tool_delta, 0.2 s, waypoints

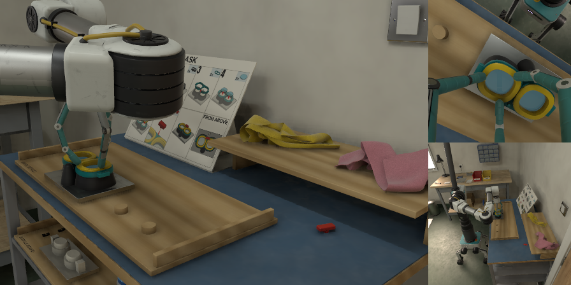R -256 300 894, 0 100 1, -66 0 75, 51, tips 0 -32 200, 28 16 200, -28 16 199. Base. Camera 380, 0 28 96, 100 -1 0

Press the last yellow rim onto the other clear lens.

R500500508500500500501t500500500i500500500m500500500 B500500500
